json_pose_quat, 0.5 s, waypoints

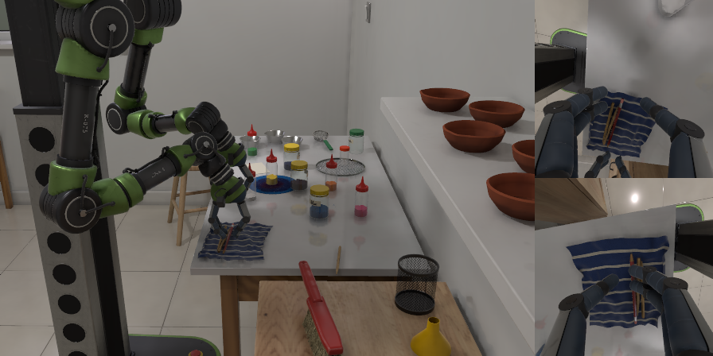R 310 -54 57, 0 -3 -100, -100 2 0, 14, tips 0 -16 146, 12 15 147, -12 15 146. L 292 131 87, 0 0 -100, 99 16 0, 44, tips 0 31 145, 12 -30 146, -12 -30 146. Base. Camera 507 -1347 728, -7 93 -37, 100 7 -1
{"right": {"position": [0.310, -0.054, 0.057], "rotation": [0.010, 0.699, -0.715, 0.009], "gripper": 0.014, "thumb": [0.000, -0.016, 0.146], "index": [0.012, 0.015, 0.147], "middle": [-0.012, 0.015, 0.146]}, "left": {"position": [0.292, 0.131, 0.087], "rotation": [0.000, 0.649, 0.760, -0.002], "gripper": 0.044, "thumb": [0.000, 0.031, 0.145], "index": [0.012, -0.030, 0.146], "middle": [-0.012, -0.030, 0.146]}, "base": [0.000, 0.000, 0.000]}

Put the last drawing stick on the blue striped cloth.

{"right": {"position": [0.507, -0.078, 0.060], "rotation": [0.000, 0.678, -0.735, 0.001], "gripper": 0.015, "thumb": [0.000, -0.016, 0.145], "middle": [-0.012, 0.016, 0.147]}, "left": {"position": [0.292, 0.131, 0.086], "rotation": [0.000, 0.649, 0.761, -0.002], "index": [0.012, -0.030, 0.147], "middle": [-0.012, -0.030, 0.147]}}
